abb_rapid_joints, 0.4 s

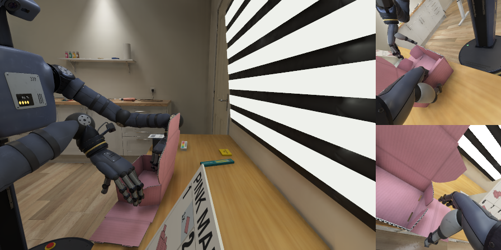R joints 38 39 -58 124 18 -98 75, 473 -154 71, 0 1 -100, 97 -24 -1, 96, tips 15 -11 123, 21 104 125, 4 105 125, -13 105 122, -27 100 105. L joints 49 20 -41 63 79 -98 -91, 539 130 20, -1 0 -100, 49 87 0, 1, tips 22 -58 115, 22 -78 127, 3 -71 126, -12 -65 120, -28 -93 108. Torso joints 656. Base. Camera 653 -605 376, 1 98 -22, 100 -1 2
T_ROB_R: MoveAbsJ [38.2,39.0,-57.5,124.1,18.2,-98.0,74.6], vmax, fine, tool0;
T_ROB_R: g_MoveTo 96.0;
T_ROB_R: Set_thumb [15.2,-11.5,123.2];
T_ROB_R: Set_index [21.4,104.3,124.7];
T_ROB_R: Set_middle [4.1,104.9,125.1];
T_ROB_R: Set_ring [-12.7,104.9,121.7];
T_ROB_R: Set_little [-27.4,100.0,104.6];
T_ROB_L: MoveAbsJ [48.9,20.0,-41.4,63.1,79.3,-98.3,-91.1], vmax, fine, tool0;
T_ROB_L: g_MoveTo 1.5;
T_ROB_L: Set_thumb [21.9,-57.8,115.5];
T_ROB_L: Set_index [22.3,-78.1,126.9];
T_ROB_L: Set_middle [2.9,-70.6,125.5];
T_ROB_L: Set_ring [-12.3,-65.0,119.7];
T_ROB_L: Set_little [-27.8,-92.6,108.0];
Set_torso [655.8];
Set_base [0.0,0.0,0.0];

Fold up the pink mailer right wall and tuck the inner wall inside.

T_ROB_R: MoveAbsJ [39.8,36.4,-58.5,120.4,17.8,-97.3,73.5], vmax, fine, tool0;
T_ROB_R: g_MoveTo 74.7;
T_ROB_R: Set_thumb [15.5,10.3,124.9];
T_ROB_R: Set_index [20.8,88.3,125.5];
T_ROB_R: Set_middle [4.2,93.1,125.2];
T_ROB_R: Set_ring [-12.7,90.3,121.6];
T_ROB_R: Set_little [-27.5,91.9,107.9];
T_ROB_L: MoveAbsJ [49.0,19.7,-41.7,62.8,79.2,-98.5,-91.9], vmax, fine, tool0;
T_ROB_L: g_MoveTo 0.0;
T_ROB_L: Set_thumb [23.0,-78.1,100.1];
T_ROB_L: Set_index [22.3,-62.5,124.9];
T_ROB_L: Set_middle [3.7,-60.4,122.0];
T_ROB_L: Set_ring [-11.4,-62.2,118.1];
T_ROB_L: Set_little [-27.6,-92.6,108.3];
